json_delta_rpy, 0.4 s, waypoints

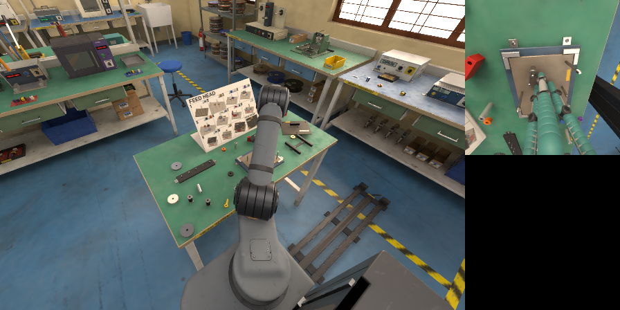R 473 -422 30, 0 0 -100, -76 -65 0, 23. Base. Camera 5 122 761, 56 -40 -72, -58 -81 0

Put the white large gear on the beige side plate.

{"arm": {"position": {"x": 0.1, "y": 0.0, "z": 24.7}, "rotation": {"roll": 0.0, "pitch": -0.2, "yaw": 0.6}}, "base": {"forward": 0.0, "left": 0.8, "turn_left": 0.0}}
